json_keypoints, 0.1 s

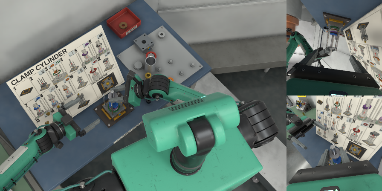R 480 15 141, 45 69 -57, 84 -55 0, 36. L 464 134 138, 26 -94 -21, 96 26 0, 110. Base. Camera -90 230 1436, 36 -22 -91, -46 -89 4
{"right": {"points": [425.8, -68.2, 209.4, 456.2, 30.0, 141.4, 503.3, -0.7, 141.4]}, "left": {"points": [433.2, 247.4, 162.3, 526.4, 151.1, 137.4, 401.5, 117.1, 137.7]}, "base": [0.0, 0.0, 0.000]}

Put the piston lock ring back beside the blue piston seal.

{"right": {"points": [425.7, -68.2, 203.6, 471.3, 20.1, 135.6, 488.0, 9.2, 135.6]}, "base": [0.0, 0.2, 0.000]}
